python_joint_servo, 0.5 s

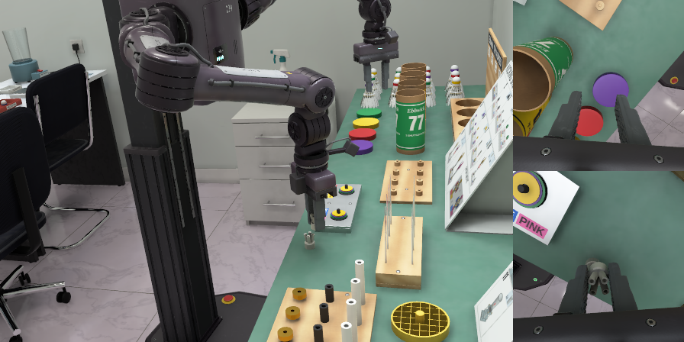R joints 85 53 -103 111 -74 -10 101, 414 -221 63, 0 0 -100, 72 -70 0, 21. L joints 126 63 -126 115 -81 13 84, 425 307 206, 0 0 -100, -81 -59 0, 36. Torso joints 729. Camera 771 -1191 618, -41 83 -38, 91 40 -11
right.servo_j([1.475, 0.933, -1.805, 1.936, -1.294, -0.166, 1.760])
right.gripper.move(0.021)
left.servo_j([2.207, 1.102, -2.200, 2.011, -1.407, 0.221, 1.467])
left.gripper.move(0.036)
torso.move(0.729)

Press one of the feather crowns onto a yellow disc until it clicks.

right.servo_j([1.581, 0.573, -1.893, 1.857, -1.261, -0.085, 1.923])
right.gripper.move(0.010)
left.servo_j([2.210, 1.103, -2.199, 2.014, -1.409, 0.223, 1.469])
